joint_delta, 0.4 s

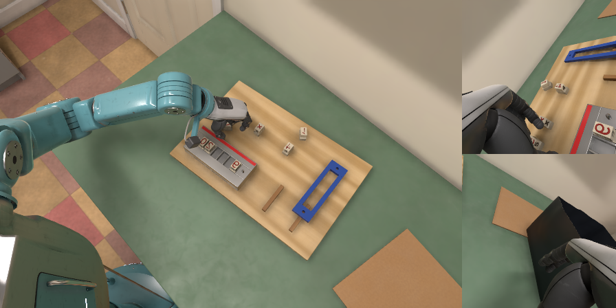R joints 26 3 -32 117 -7 -100 30, 465 -82 917, 0 0 -100, 100 0 0, 96, tips 15 -12 123, 21 106 124, 4 106 125. L joints -4 38 18 122 29 -81 25, 411 438 903, 1 -1 -100, -94 -33 -1, 23, tips 15 -20 124, 15 -73 125, 7 -43 74. Torso joints 330. Base. Camera 413 34 1655, -1 41 -91, 100 -4 -3

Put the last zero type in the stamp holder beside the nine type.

L438567583413704602276501t500500500i500499500m500500500 B500500500
